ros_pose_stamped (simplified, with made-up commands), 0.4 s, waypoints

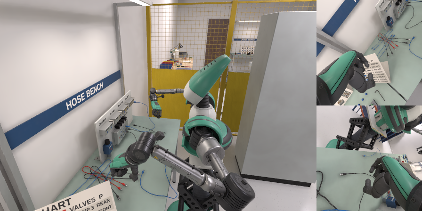R 360 -334 202, 18 20 -96, -69 72 2, 11, tips 17 28 107, 17 65 108, 6 44 75, -10 40 66, -22 39 59. L 290 482 380, 0 0 -100, -91 42 0, 10, tips 17 -29 107, 18 -65 108, 6 -44 74, -10 -40 66, -21 -39 60. Base. Camera 77 950 886, 18 -90 -40, -98 -20 -1
right_pose: {position: {x: 0.3603, y: -0.3339, z: 0.2016}, orientation: {x: -0.367, y: 0.920, z: 0.062, w: 0.122}}
right_gripper: {position: 0.0110}
right_thumb: {thumb_x: 0.0175, thumb_y: 0.0284, thumb_z: 0.1066}
right_index: {index_x: 0.0175, index_y: 0.0652, index_z: 0.1076}
right_middle: {middle_x: 0.0064, middle_y: 0.0436, middle_z: 0.0746}
right_ring: {ring_x: -0.0102, ring_y: 0.0401, ring_z: 0.0658}
right_little: {little_x: -0.0218, little_y: 0.0386, little_z: 0.0594}
left_pose: {position: {x: 0.2900, y: 0.4824, z: 0.3803}, orientation: {x: -0.538, y: 0.843, z: -0.001, w: 0.000}}
left_gripper: {position: 0.0099}
left_thumb: {thumb_x: 0.0174, thumb_y: -0.0293, thumb_z: 0.1067}
left_index: {index_x: 0.0176, index_y: -0.0649, index_z: 0.1079}
left_middle: {middle_x: 0.0063, middle_y: -0.0436, middle_z: 0.0743}
left_ring: {ring_x: -0.0098, ring_y: -0.0403, ring_z: 0.0660}
left_little: {little_x: -0.0213, little_y: -0.0392, little_z: 0.0597}
base: {forward: 0.0000, left: 0.0000, turn_left: 0.000}

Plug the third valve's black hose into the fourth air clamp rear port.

right_pose: {position: {x: 0.3503, y: -0.3125, z: 0.1295}, orientation: {x: -0.546, y: 0.837, z: -0.015, w: 0.025}}
right_gripper: {position: 0.0111}
right_thumb: {thumb_x: 0.0173, thumb_y: 0.0282, thumb_z: 0.1064}
right_index: {index_x: 0.0177, index_y: 0.0658, index_z: 0.1074}
right_middle: {middle_x: 0.0064, middle_y: 0.0437, middle_z: 0.0748}
right_ring: {ring_x: -0.0103, ring_y: 0.0402, ring_z: 0.0654}
right_little: {little_x: -0.0215, little_y: 0.0386, little_z: 0.0595}
left_pose: {position: {x: 0.2902, y: 0.4825, z: 0.3802}, orientation: {x: -0.538, y: 0.843, z: -0.002, w: 0.000}}
left_gripper: {position: 0.0097}
left_thumb: {thumb_x: 0.0173, thumb_y: -0.0291, thumb_z: 0.1060}
left_index: {index_x: 0.0171, index_y: -0.0647, index_z: 0.1080}
left_middle: {middle_x: 0.0062, middle_y: -0.0436, middle_z: 0.0747}
left_ring: {ring_x: -0.0107, ring_y: -0.0402, ring_z: 0.0662}
left_little: {little_x: -0.0209, little_y: -0.0398, little_z: 0.0594}
base: {forward: 0.0001, left: 0.0000, turn_left: 0.000}
